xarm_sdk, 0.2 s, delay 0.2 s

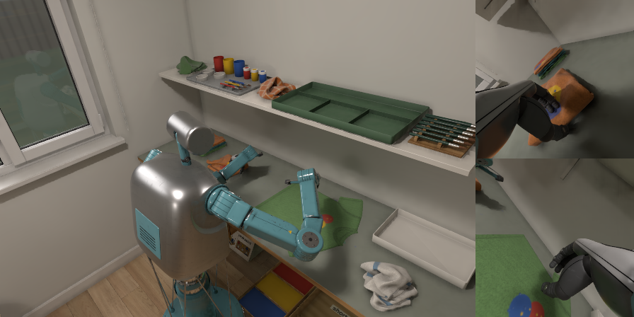R 544 -294 953, 20 7 -98, 93 31 21, 33, tips 15 23 124, 21 70 125, 4 71 125. L 575 245 824, 1 18 -98, -5 -98 -18, 38, tips 15 -21 124, 21 -74 126, 4 -74 125. Base. Camera -460 -955 1875, 56 64 -52, 71 -69 -9
right.set_servo_cartesian([543.9, -293.5, 952.9, 168.0, -0.1, 108.4])
right.set_gripper_position(288)
right.move_thumb(15.0, 23.0, 124.1)
right.move_index(21.0, 70.4, 125.4)
right.move_middle(4.0, 70.6, 125.3)
left.set_servo_cartesian([574.6, 245.3, 824.2, -169.6, -0.1, -3.2])
left.set_gripper_position(340)
left.move_thumb(14.7, -20.5, 124.5)
left.move_index(21.2, -73.8, 125.5)
left.move_middle(4.3, -74.1, 125.4)
base.move(0.0, 0.0, 0.0)

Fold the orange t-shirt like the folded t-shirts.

right.set_servo_cartesian([543.9, -293.5, 952.8, 168.0, -0.1, 108.4])
right.move_thumb(15.2, 22.9, 124.1)
right.move_index(21.0, 70.3, 126.0)
right.move_middle(4.0, 71.1, 125.3)
left.set_servo_cartesian([574.7, 245.2, 820.0, -170.0, 0.2, -3.2])
left.set_gripper_position(341)
left.move_thumb(14.8, -20.2, 124.5)
left.move_index(21.2, -73.9, 125.5)
left.move_middle(4.4, -73.7, 125.4)
